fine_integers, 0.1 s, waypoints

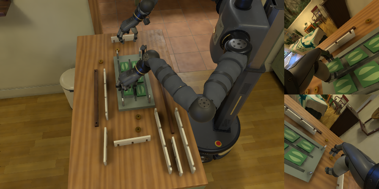R 578 19 115, -1 0 -100, 96 28 -1, 48, tips 15 15 124, 23 78 125, 6 78 126, -10 40 66, -21 39 60. L 534 306 61, 2 0 -100, -96 -28 -2, 40, tips 15 -18 124, 24 -73 125, 7 -73 125, -10 -40 61, -21 -39 55. Base. Camera 365 1006 930, 9 -61 -79, -99 -14 0
57827,1876,11455,-18849,-25073,61,4795,1484,1523,12435,2341,7816,12536,607,7822,12574,-991,4041,6607,-2143,3882,5951,53445,30609,6108,-24992,18774,-213,3985,1465,-1825,12419,2405,-7306,12498,665,-7313,12520,-983,-3981,6132,-2069,-3941,5532,0,0,0

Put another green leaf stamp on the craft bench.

57893,3467,11157,-18879,-25123,-49,4767,1493,1500,12435,2379,7845,12534,604,7828,12570,-1000,4070,6523,-2120,3885,5958,53168,31939,9579,-25000,18772,-210,2569,1662,-4064,11892,2276,-6069,12229,615,-6056,12148,-984,-4032,5841,-2008,-3928,5514,-5,-2,-8
